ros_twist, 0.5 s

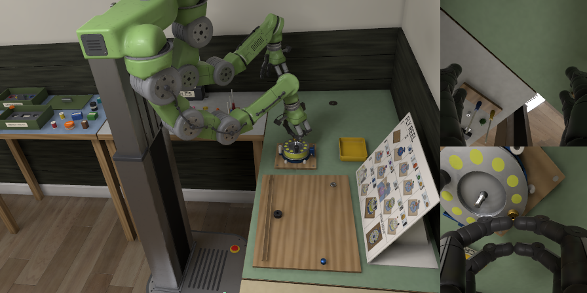R 448 222 69, 14 14 -98, -68 73 0, 0, tips 19 -8 131, 18 8 131, -18 7 131, -18 -8 131. L 333 485 179, 0 0 -100, 70 -71 0, 126, tips 18 74 147, 18 -74 147, -18 -74 147, -18 74 147. Base. Camera 538 -1178 1041, -24 78 -58, 97 21 -12

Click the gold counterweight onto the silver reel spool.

right_twist: {linear: {x: 0.000, y: 0.002, z: -0.021}, angular: {x: 0.00, y: 0.00, z: 0.00}}
right_gripper: {position: 0.000}
right_thumb: {thumb_x: 0.000, thumb_y: 0.007, thumb_z: -0.006}
right_index: {index_x: 0.000, index_y: -0.010, index_z: -0.007}
right_middle: {middle_x: 0.000, middle_y: -0.013, middle_z: -0.007}
right_ring: {ring_x: 0.000, ring_y: 0.013, ring_z: -0.007}
left_twist: {linear: {x: 0.000, y: 0.000, z: 0.000}, angular: {x: 0.00, y: 0.00, z: 0.00}}
left_gripper: {position: 0.126}
left_thumb: {thumb_x: 0.000, thumb_y: 0.000, thumb_z: 0.000}
left_index: {index_x: 0.000, index_y: 0.000, index_z: 0.000}
left_middle: {middle_x: 0.000, middle_y: 0.000, middle_z: 0.000}
left_ring: {ring_x: 0.000, ring_y: 0.000, ring_z: 0.000}
cmd_vel: {linear: {x: 0.000, y: 0.000}, angular: {z: 0.000}}
